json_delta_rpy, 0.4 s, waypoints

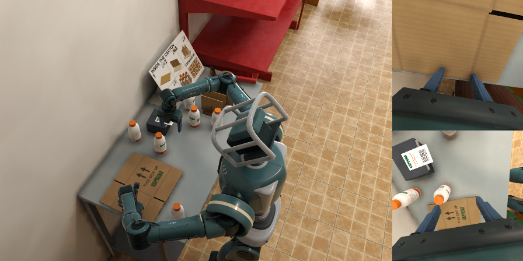R 485 -202 1091, 0 0 -100, -100 1 0, 83. L 504 201 880, 1 0 -100, -99 11 0, 60. Base. Camera -73 765 2432, 25 -58 -78, -92 -39 -1

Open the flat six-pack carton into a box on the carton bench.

{"right": {"position": {"x": 0.1, "y": 0.2, "z": -0.2}}, "left": {"position": {"x": -9.3, "y": 3.0, "z": -7.5}, "rotation": {"roll": 0.5, "pitch": 0.5, "yaw": -0.4}}, "base": {"forward": -0.7, "left": 0.2, "turn_left": 0.0}}
